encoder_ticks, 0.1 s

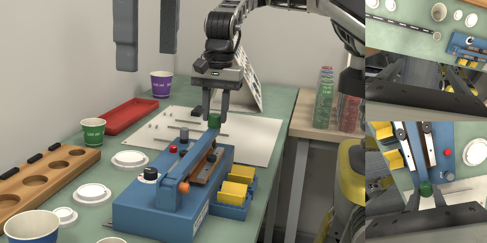R joints 94 34 -107 122 -96 76 -2, 334 -94 956, 0 0 -100, 100 0 0, 30. L joints 160 85 -129 116 -71 115 -147, 302 394 1182, 0 0 -100, 0 -100 0, 110. Torso joints 474. Base. Camera 122 837 1261, 28 -90 -32, -95 -31 4
3113,2433,828,3438,961,2907,2028,30,3873,3017,576,3364,1240,3359,375,110,474,0,0,2048

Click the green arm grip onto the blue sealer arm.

3110,2431,825,3435,958,2905,2029,20,3872,3016,575,3363,1240,3359,374,110,474,0,0,2048
